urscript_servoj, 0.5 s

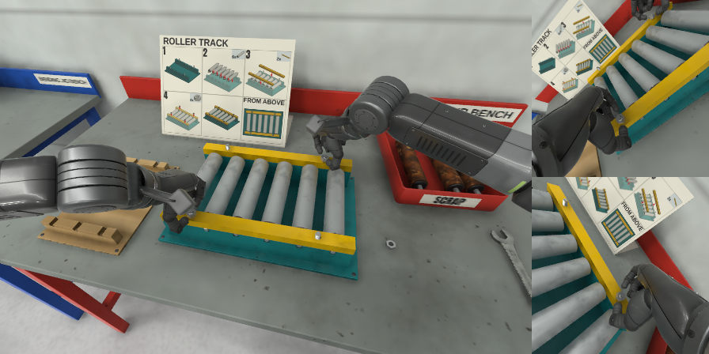R joints 97 21 -84 78 68 -62 32, 633 -17 71, 0 0 -100, 88 48 0, 18, tips 17 24 106, 17 70 108, 7 43 74, -10 40 66, -21 39 60. L joints 120 72 -111 138 61 -67 66, 419 238 71, 0 0 -100, -99 13 0, 18, tips 17 -24 107, 17 -69 107, 6 -44 74, -10 -40 66, -21 -39 60. Torso joints 190. Base. Camera 155 19 468, 70 16 -70, 20 -98 -3
servoj([1.6848, 0.3701, -1.4707, 1.3677, 1.1879, -1.0853, 0.5609]) # right
rq_move(207) # right
set_thumb([0.017, 0.024, 0.106]) # right
set_index([0.017, 0.070, 0.108]) # right
set_middle([0.007, 0.043, 0.074]) # right
set_ring([-0.010, 0.040, 0.066]) # right
set_little([-0.021, 0.039, 0.060]) # right
servoj([2.0990, 1.2542, -1.9340, 2.4036, 1.0612, -1.1621, 1.1477]) # left
rq_move(208) # left
set_thumb([0.017, -0.024, 0.107]) # left
set_index([0.017, -0.069, 0.107]) # left
set_middle([0.006, -0.044, 0.074]) # left
set_ring([-0.010, -0.040, 0.066]) # left
set_little([-0.021, -0.039, 0.060]) # left
set_torso([0.190])
set_base([0.000, 0.000, 0.0000])

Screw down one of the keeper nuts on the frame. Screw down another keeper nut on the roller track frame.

servoj([1.6146, 0.3056, -1.3043, 1.0584, 1.6632, -1.1398, -0.5054]) # right
rq_move(206) # right
set_thumb([0.017, 0.024, 0.107]) # right
set_index([0.017, 0.070, 0.107]) # right
servoj([2.0617, 0.9781, -1.8988, 2.4003, 1.0644, -1.6496, 1.9641]) # left
rq_move(209) # left
set_index([0.017, -0.070, 0.108]) # left
set_middle([0.006, -0.044, 0.073]) # left
set_ring([-0.010, -0.040, 0.065]) # left
